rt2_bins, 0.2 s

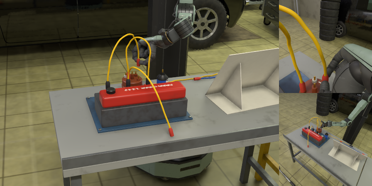R 470 -433 179, 8 -52 -85, -95 -29 8, 3, tips 23 39 128, 24 68 131, 8 54 76, -14 52 68. Base. Camera 1935 -1005 843, -83 33 -46, 36 93 2

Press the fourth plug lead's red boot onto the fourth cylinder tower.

0 142 122 120 121 122 108 254 128 128 128 128 128 128 128 128 128 128 128 128 128 128 128
